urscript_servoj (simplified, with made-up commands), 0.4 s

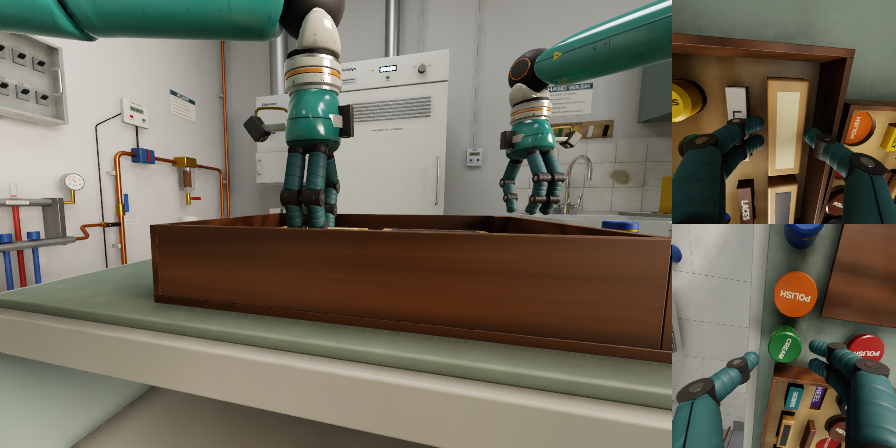R joints 119 78 -80 63 -79 97 24, 605 -424 938, 0 0 -100, -98 19 0, 54, tips 0 -36 146, 12 35 147, -12 35 147. L joints 124 39 -71 97 -88 91 63, 492 -38 913, 14 -6 -99, 91 -38 15, 43, tips 0 31 145, 12 -30 147, -12 -30 147. Torso joints 357. Base. Camera 183 -13 944, 99 -14 -9, -14 -99 0
right: servoj([2.0813, 1.3597, -1.4031, 1.1050, -1.3808, 1.6960, 0.4129])
right: rq_move(145)
right: set_thumb([0.000, -0.036, 0.146])
right: set_index([0.012, 0.035, 0.147])
right: set_middle([-0.012, 0.035, 0.147])
left: servoj([2.1583, 0.6757, -1.2356, 1.6900, -1.5399, 1.5968, 1.1028])
left: rq_move(167)
left: set_thumb([0.000, 0.031, 0.145])
left: set_index([0.012, -0.030, 0.147])
left: set_middle([-0.012, -0.030, 0.147])
set_torso([0.357])
set_base([0.000, 0.000, 0.0000])

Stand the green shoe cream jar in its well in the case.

right: rq_move(144)
right: set_index([0.012, 0.036, 0.147])
left: servoj([2.2178, 0.6843, -1.1947, 1.6538, -1.4788, 1.6561, 1.0814])
left: rq_move(165)
left: set_thumb([0.000, 0.032, 0.146])
set_base([0.000, 0.000, -0.0002])
